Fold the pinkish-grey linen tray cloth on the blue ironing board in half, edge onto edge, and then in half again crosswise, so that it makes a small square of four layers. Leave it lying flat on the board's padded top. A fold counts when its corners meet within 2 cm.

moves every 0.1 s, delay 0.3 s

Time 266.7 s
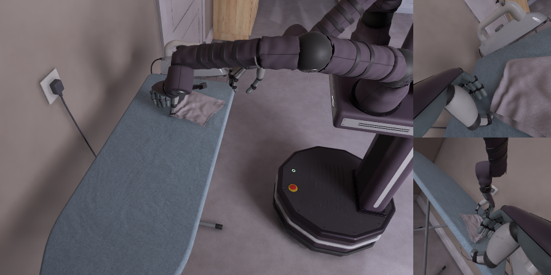C546 R530672475464593492410463478036t515516639i521567640m504567641r488569636l472571621e641567490 L463683465486599509544515412036t515484640i521433641m504432641r487432636l473429620e565602422

L502497501
L502495501
L501493501
L501491501
L502489503
L503487504t500501500
L505486507
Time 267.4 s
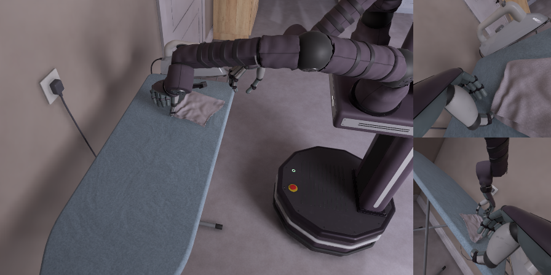C546 R530672475464593492410463478036t515516639i521567640m504567641r488569636l472571621e641567490 L463682465486599509544515412036t515483640i521433641m504432641r487432636l473429620e565602422

L506485510500501500500
L509486514
L510486518500502500500
L513488522
L515490526501502500500
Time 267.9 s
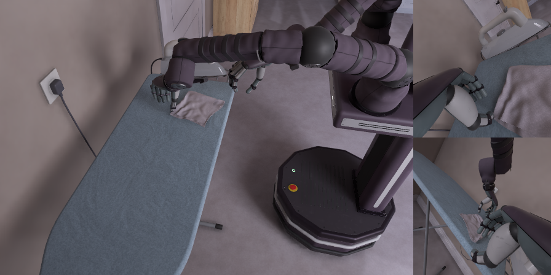C546 R530672475464593492410463478036t515516639i521567640m504567641r488569636l472571621e641567490 L464677467486599510544515412036t515484640i521433641m504432641r487432636l473429620e566599422

L517493529
L518496531501502501500
L519500532
L518503531500502501500
L517506529
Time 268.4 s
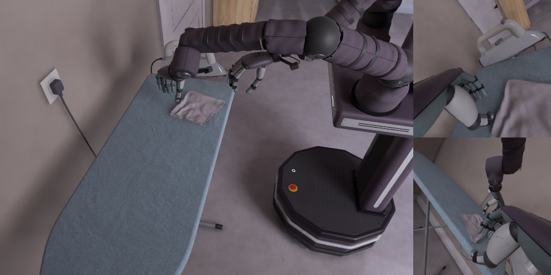C546 R530672475464593492410463478036t515516639i521567640m504567641r488569636l472571621e641567490 L469673476486598511542515411036t515484640i521433641m504432641r487432636l473429620e568593424

L515508526
L513509522500501500500
L511509518
L509510515
L507510510
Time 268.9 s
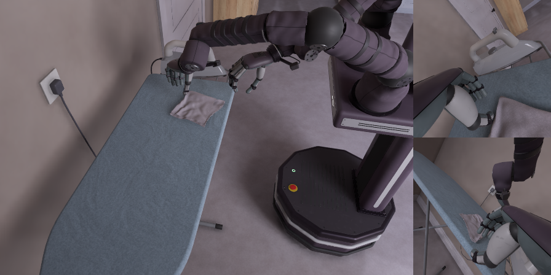C546 R530672475464593492410463478036t515516639i521567640m504567641r488569636l472571621e641568490 L475675488486598511540516410036t515484640i521433641m504432641r487432636l473429620e569589427

L505509507
L504507505
hold
L502502502
L501500501
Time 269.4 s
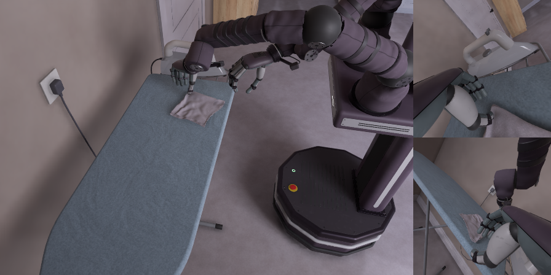C546 R530672475464593492410463478036t515516639i521567640m504567641r488569636l472571621e641568490 L478679494486598511540516410036t515484640i521433641m504432641r487432636l473429620e569589429

hold
hold
hold
L502499502
L502499503
hold
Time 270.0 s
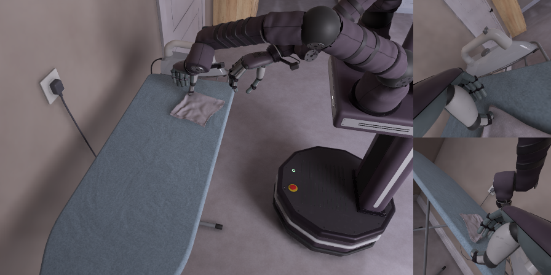C546 R530672475464593492410463478036t515516639i521567640m504567641r488569636l472571621e641568490 L479681494486598511539516410036t515484640i521433641m504432641r487432636l473429620e568590429

L502499503
L502499503
L502499504
L502499504
hold
L502499503
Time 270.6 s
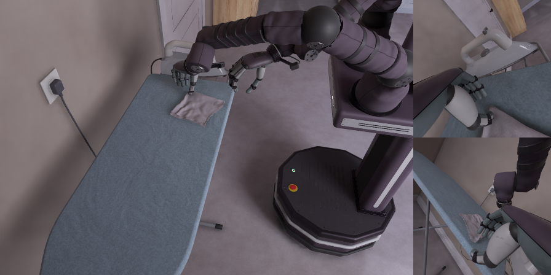C546 R530672475464593492410463478036t515516639i521567640m504567641r488569636l472571621e641568490 L479681495486598511540516410036t515484640i521433641m504432641r487432636l473429620e568590430

hold
L502499503
hold
hold
hold
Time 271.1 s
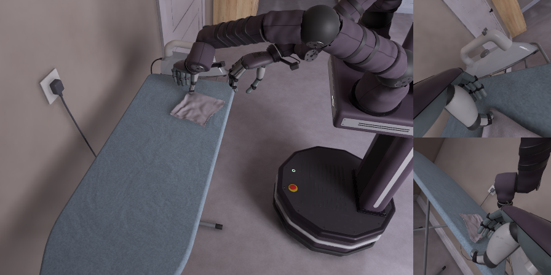C546 R530672475464593492410463478036t515516639i521567640m504567641r488569636l472571621e641568490 L479681496486598511539516410036t515484640i521433641m504432641r487432636l473429620e568590430

hold
L501500500
L501502500
L501503501
L501504501
hold
L501502501
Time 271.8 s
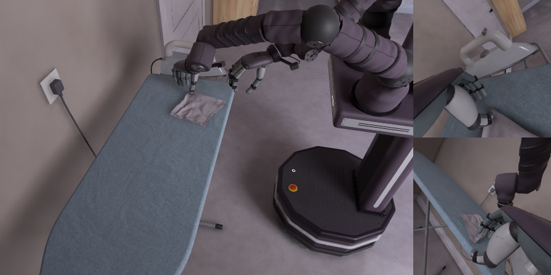C546 R530672475464593492410463478036t515516639i521567640m504567641r488569636l472571621e641568490 L479681496486598511539516410036t515484640i521433641m504432641r487432636l473429620e568590430

hold
L501500502
Lt500499500
L502500503
L502500504
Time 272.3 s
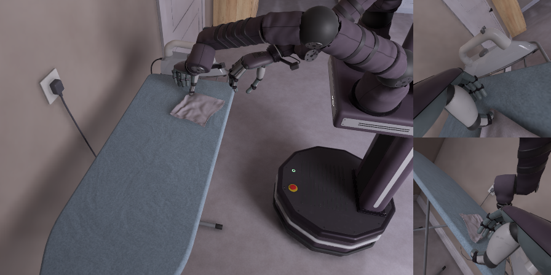C546 R530672475463593492410463478036t515516639i521567640m504567641r488569636l472571621e641568490 L479683497486598511540516410036t515484640i521433641m504432641r487432636l473429620e568590430

L502499504
L502499504
L502499504
hold
L502500503
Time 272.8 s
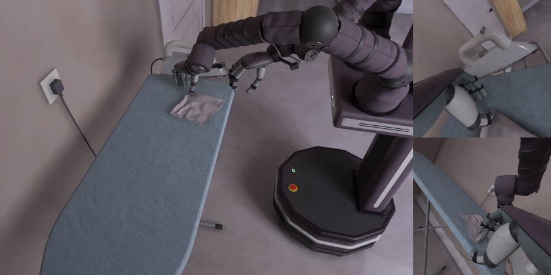C546 R530672475464593492410463478036t515516639i521567640m504567641r488569636l472571621e641568490 L479683497486598511540516410036t515484639i521433641m504432641r487432636l473429620e568590431

hold
hold
hold
L501498501
L501496501
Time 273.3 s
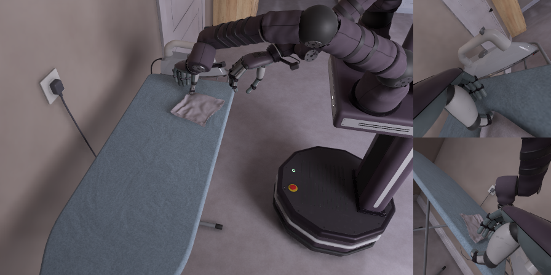C546 R530672475464593492410463478036t515516639i521567640m504567641r488569636l472571621e641568490 L480683498486598511540516410036t514484639i521433641m504432641r487432636l473429620e568590431

L501494501
L501491501t501500501
L501487500
L501484499t501500500
L499481496500501500500t500500499
L498480493499503500500
L495479487498507499500
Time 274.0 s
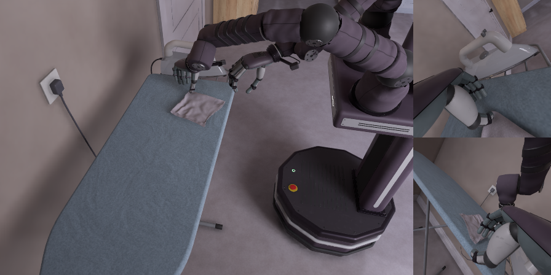C546 R530672475464593492410463478036t515516639i521567640m504567641r488569636l472571621e641568490 L480680498486598511539516410036t515484640i521433641m504432641r487432636l473429620e568589431

L493479483497510499500
L491482476496512498500
L490484472496513498500
L489487467495514498500
L488489464495514498500
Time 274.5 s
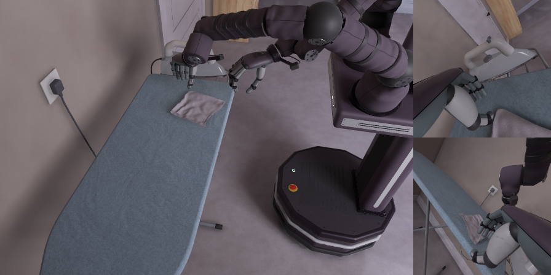C546 R530672475463593492410463478036t515516639i521567640m504567641r488569636l472571621e641568490 L478673495487599510534514407036t515483639i521433641m504432641r487432636l473429620e569588430

L487491463495514498500
L487493465495513498500
L489495468496512498500
L491497471496511498500
L493498475497510499500
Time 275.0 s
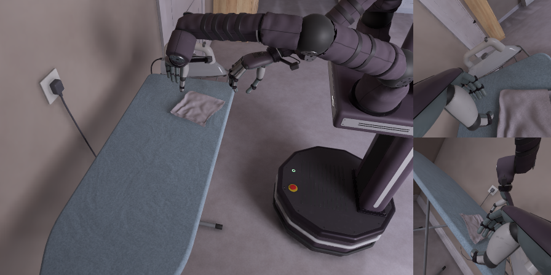C546 R530672475463593492410463478036t515516639i521567640m504567641r488569636l472571621e641568490 L473668480492600506514507401036t515484639i521433641m504432641r487432636l473429620e564598430

L495499479497508499500
L497499486
L500499494498503499500
hold
hold
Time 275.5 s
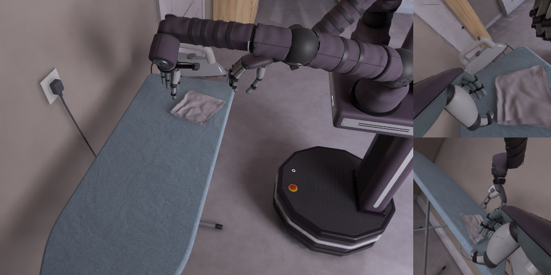C546 R530672475463593492410463478036t515516639i521567640m504567641r488569636l472571621e641567490 L469667469494600503500503400036t515484639i521433641m504432641r487432636l473429620e560606435

L502499500500500500500
hold
L502499500500499501500
L502499500499498502500
L503500499498495503500
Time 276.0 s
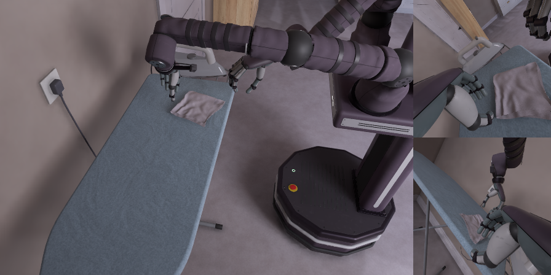C546 R530672475464593492410463478036t515516639i521567640m504567641r488569636l472571621e641567490 L469667467495600501497501400036t515484639i521433641m504432641r487432636l473429620e558609438

L504501499496493504500
L505503498495490505500
L505504498494488507500
L506506497493486508500
L506507497492485509500
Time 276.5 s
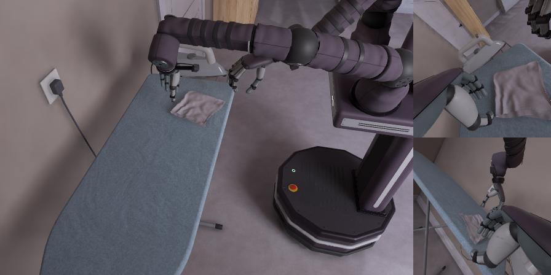C546 R530672475464593492410463478036t515516639i521567640m504567641r488569636l472571621e641567490 L469667467493600499502499400036t515484639i521433641m504432641r487432636l473429620e561604433

L506510497492484510500
L505512497491483510500
L505514497491483511500
L505515498491483510500
L504515499493487508500
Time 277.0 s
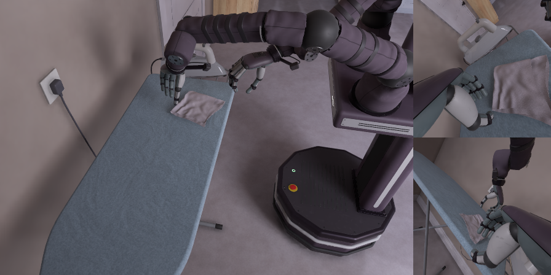C546 R530672475464593492410463478036t515516639i521567640m504567641r488569636l472571621e641567490 L470670465484598487522490403036t515484639i521433641m504432641r487432636l473429620e568590428

L503514499496492505500
L502514499
L502513499
L502512500
L502509501
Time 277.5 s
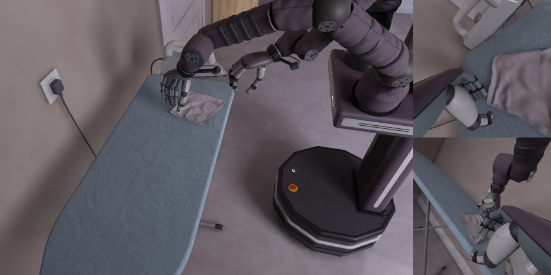C546 R530672475464593492410463478036t515516639i521567640m504567641r488569636l472571621e641568490 L471677463477593472543484411036t515484639i521433641m504432641r487432636l473429620e573581434

L501506501
hold
hold
hold
hold
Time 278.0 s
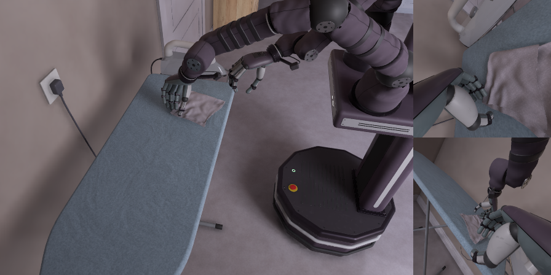C546 R530672475464593492410463478036t515516639i521567640m504567641r488569636l472571621e641568490 L471681463476593471544484412036t515484639i521433641m504432641r487432636l473429620e572582435

L501499500
L501499499i499500499
hold
L501499498
L501499498
L500499497i501500501
hold
L500499497
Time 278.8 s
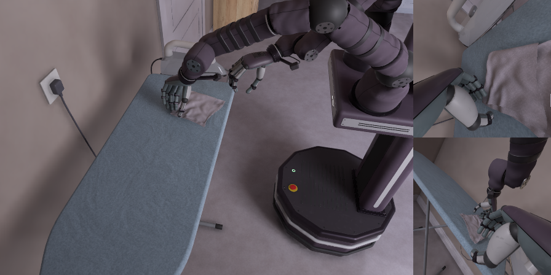C546 R530672475464593492410463478036t515516639i521567640m504567641r488569636l472571621e641568490 L471682462476593471544484411036t515484639i520433640m504432641r487432636l473429620e572582434

hold
L501499497
L501499498
L501498498
L501499498
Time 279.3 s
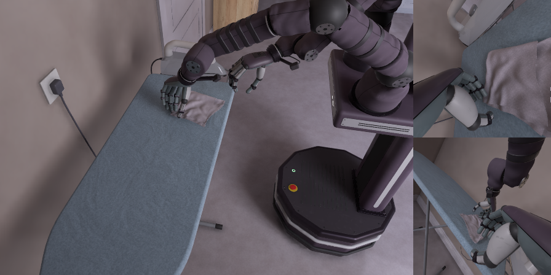C546 R530672475464593492410463478036t515516639i521567640m504567641r488569636l472571621e641568490 L471682461476593471544484411036t515484639i521433641m504432641r487432636l473429620e572583434

hold
hold
hold
L501497500i499499499
L501495500
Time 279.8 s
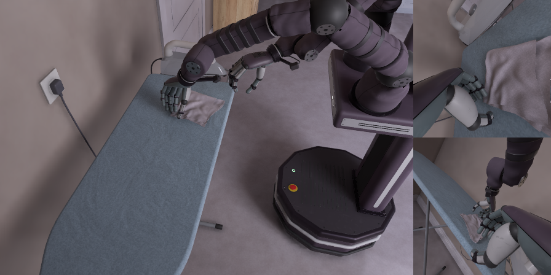C546 R530672475464593492410463478036t515516639i521567640m504567641r488569636l472571621e641568490 L471682460476593471544484411036t515484639i521433641m504432641r487432636l473429620e572583433

L501493501
L501491501
L501488502501501500500i501501501
L500484501502502499500
L499481502503505496500
L497479502505507494500
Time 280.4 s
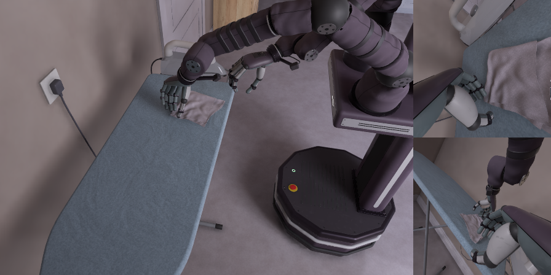C546 R530672475464593492410463478036t515516639i521567640m504567641r488569636l472571621e641568490 L471680460476593471544484411036t515484639i520432640m504432641r487432636l473429620e572582433

L496479504507510492500
L496480503509511491500
L496481503509511491500
L496484502509511491500
L496487502507510492500
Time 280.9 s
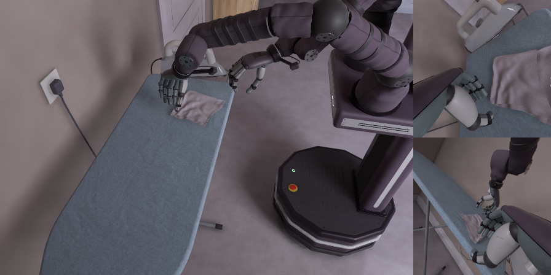C546 R530672475463593492410463478036t515516639i521567640m504567641r488569636l472571621e641567490 L469673461480596479535487407036t515484639i521433641m504432641r487432636l473429620e572585429

L497490501506508494500
L499494501504505496500
hold
L501498500501501499500
hold
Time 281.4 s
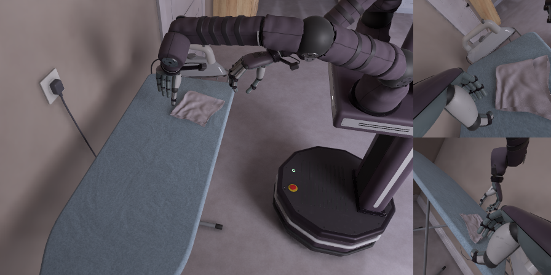C546 R530672475464593492410463478036t515516639i521567640m504567641r488569636l472571621e641567490 L468668462489599492520494402036t515484639i521433641m504432641r487432636l473429620e566595428

hold
L502499501
L502499501500499501500
L501500502499497501500
L500501502497495502500
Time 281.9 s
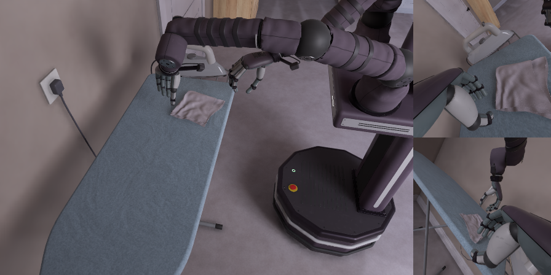C546 R530672475464593492410463478036t515516639i521567640m504567641r488569636l472571621e641567490 L468667462490599494518496402036t515484639i521433641m504432641r487432636l473429620e564598429

L499503503496493503500
L499504503495492504500
L499505503495490505500
L499507504494489506500
L499508504493487506500
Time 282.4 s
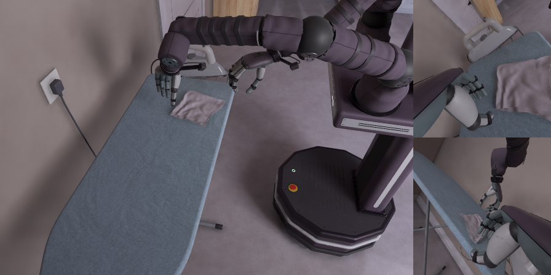C546 R530672475464593492410463478036t515516639i521567640m504567641r488569636l472571621e641567490 L467668462489599490524493403036t515484639i521433641m504432641r487432636l473429620e565595429

L500511505493487507500
L500512504493486507500
L501513504493487507500
L501512503494488506500
L501512503495491505500
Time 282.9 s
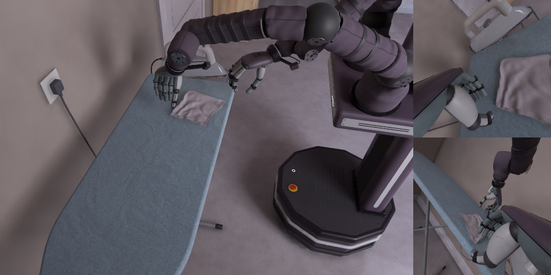C546 R530672475464593492410463478036t515516639i521567640m504567641r488569636l472571621e641567490 L466672463484596479541487410036t515484639i521433641m504432641r487432636l473429620e568589431

L501511501497494503500
L502510501
L502508501
L502506501
hold
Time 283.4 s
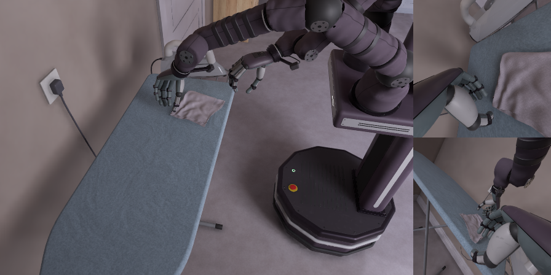C546 R530672475464593492410463478036t515516639i521567640m504567641r488569636l472571621e641568490 L466678463481593470554484417036t515484639i521433641m504432641r487432636l473429620e570583439

hold
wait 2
L503499499
L505499499
L507499497
L508499497
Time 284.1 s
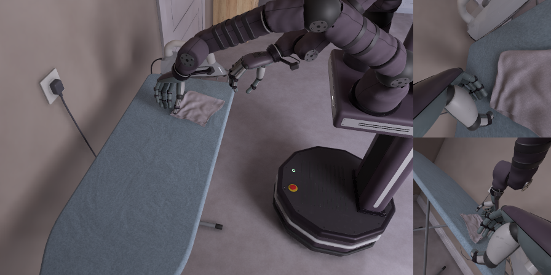C546 R530672475464593492410463478036t515516639i521567640m504567641r488569636l472571621e641568490 L466680463481593470555484418036t515484639i521433641m504432641r487432636l473429620e570584439

L508499497
L508500498
L507500498
L506501499
L505501499
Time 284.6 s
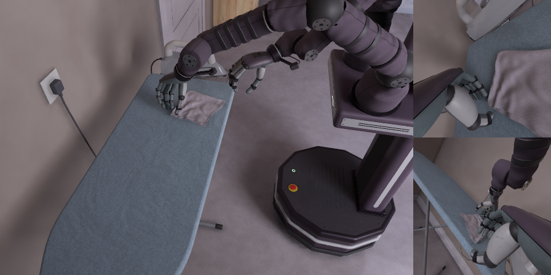C546 R530672475464593492410463478036t515516639i521567640m504567641r488569636l472571621e641568490 L468680462481593470555484418036t515484639i521433641m504432641r487432636l473429620e571582438

L504502500
L503502500
L503503500
hold
L502502501
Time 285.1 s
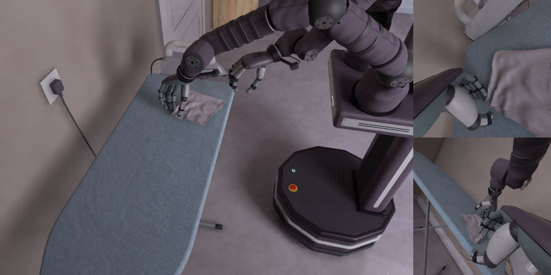C546 R530672475464593492410463478036t515516639i521567640m504567641r488569636l472571621e641568490 L470681461481593470555484418036t515484639i521433641m504432641r487432636l473429620e572581438

L501501501
hold
Li500499500
hold
Li499499500
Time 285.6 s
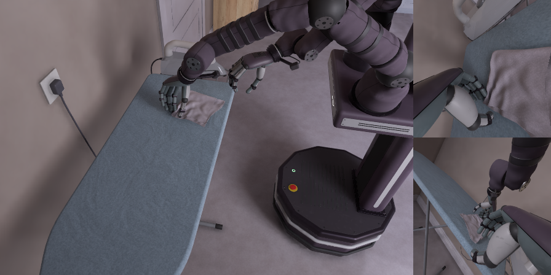C546 R530672475464593492410463478036t515516639i521567640m504567641r488569636l472571621e641568490 L470682461481593470555484418036t515484639i521433641m504432641r487432636l473429620e572581438

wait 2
L501500500i500499500
hold
L501500499
L500500499i501499500
L500500498
L499500498
L499500497
L499499497
L499499497
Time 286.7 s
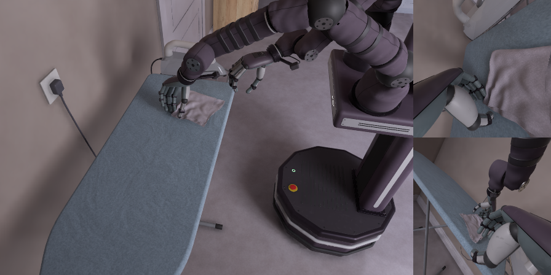C546 R530672475464593492410463478036t515516639i521567640m504567641r488569636l472571621e641568490 L470683461481593470554485418036t515483639i521433640m504432641r487432636l473429620e571582438

L499499497i500499501
L500499497
L500498497
hold
L500499498i499499500
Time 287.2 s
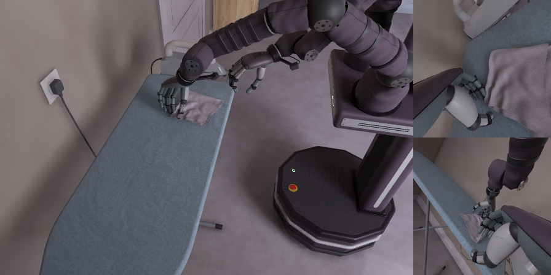C546 R530672475464593492410463478036t515516639i521567640m504567641r488569636l472571621e641568490 L469682460481593470554484418036t515483639i521433640m504432641r487432636l473429620e571582437

L500499498
hold
hold
Li500501500
hold
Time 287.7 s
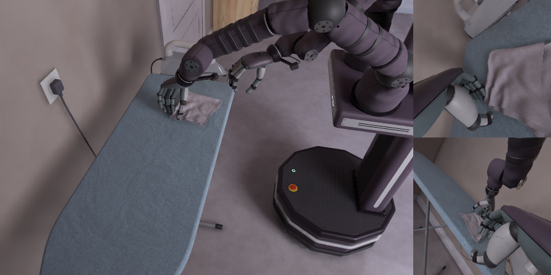C546 R530672475464593492410463478036t515516639i521567640m504567641r488569636l472571621e641568490 L469682458481593470555484418036t515483639i521432641m504432641r487432636l473429620e571583436

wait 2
L501497501i501500500
L501495501
L500493501
L499491502
L497488502501503499500
L496485502503505497500
L496483501505508496500
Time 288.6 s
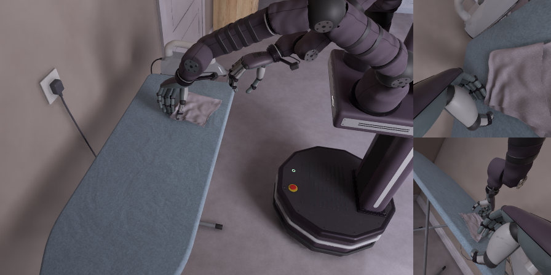C546 R530672475464593492410463478036t515516639i521567640m504567641r488569636l472571621e641568490 L469682458481593470555484418036t515483639i521433641m504432641r487432636l473429620e571582436

R501499500 L497482502507511494500
L497482503508513493500
L497482503509514493500
L497483503509514493500
L498484502509514493500
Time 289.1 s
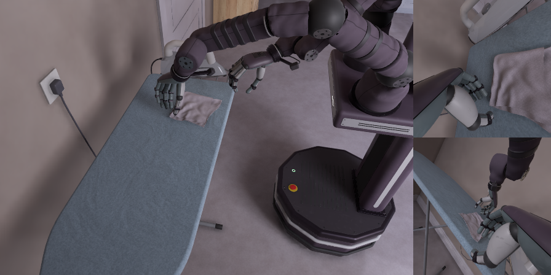C546 R530672475463593492410463478036t515516639i521567640m504567641r488569636l472571621e641568490 L467676459483595475547486413036t515483639i521433641m504432641r487432636l473429620e570585432

L499487502509513493500
L500489500508511494500
L501493500505507496500
hold
L502498501501501499500
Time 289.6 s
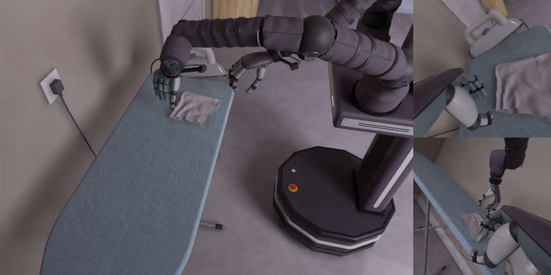C546 R530672475463593492410463478036t515516639i521567640m504567641r488569636l472571621e641568490 L466670461489599491526494404036t515483639i521433641m504432641r487432636l473429620e564598428

hold
L501499501
hold
hold
hold
